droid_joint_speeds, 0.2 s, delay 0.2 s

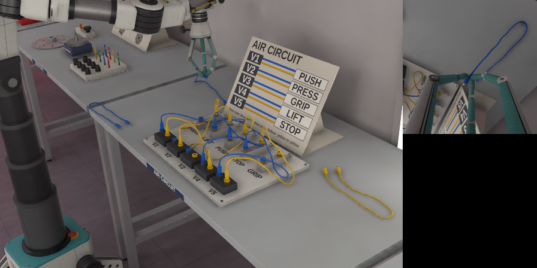R joints 71 33 -72 53 -112 92 -151, 656 -277 117, -6 -10 -99, 98 -19 -4, 5, tips 0 -11 198, 6 6 197, -3 7 197. Torso joints 519. Base. Camera -545 -1766 902, 54 69 -48, 76 -64 -7

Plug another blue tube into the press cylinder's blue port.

[0.17, -0.13, 0.08, 0.22, 0.17, 0.32, -0.15, 0.91, 0.000, 0.000, 0.000, 0.000, 0.000, 0.000, 0.006, -0.003, -0.002, 0.001, 0.000, 0.000, 0.00]
